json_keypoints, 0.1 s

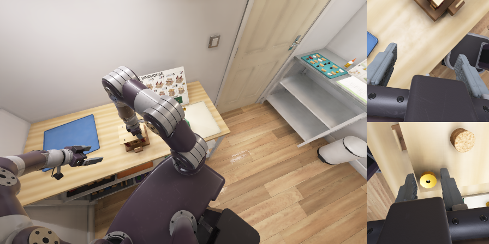R 430 -179 134, 0 1 -100, 85 -53 0, 40. L 491 61 209, 2 -48 -88, -100 -4 0, 94. Base. Head -52 59. Camera -15 -54 888, 32 -41 -85, -79 -61 0
{"right": {"points": [430.0, -179.8, 254.2, 404.9, -163.2, 134.3, 455.4, -195.0, 134.1]}, "left": {"points": [489.3, 118.8, 314.5, 434.5, 59.3, 209.2, 548.2, 63.5, 209.1]}, "base": [0.0, 0.0, 0.000], "head": [-0.915, 1.021]}

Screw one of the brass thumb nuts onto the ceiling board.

{"right": {"points": [429.6, -179.1, 253.8, 399.9, -177.1, 133.8, 459.5, -180.6, 133.8]}, "left": {"points": [489.1, 118.6, 314.6, 434.3, 59.3, 209.2, 548.0, 63.4, 209.2]}}
